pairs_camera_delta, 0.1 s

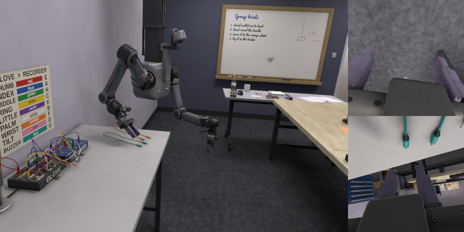R -224 109 1556, 63 77 -12, 45 -24 86, 32. L 282 254 2058, -5 96 29, -42 24 -88, 94. Base. Camera 1436, 5 -96 -29

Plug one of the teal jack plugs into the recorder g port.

R: position x=+11 y=+19 z=+8 rotation rx=-3.1 ry=+4.3 rz=-4.3 | L: position x=+0 y=+0 z=+0 | base forward=+0 left=+0 turn_left=+0.0
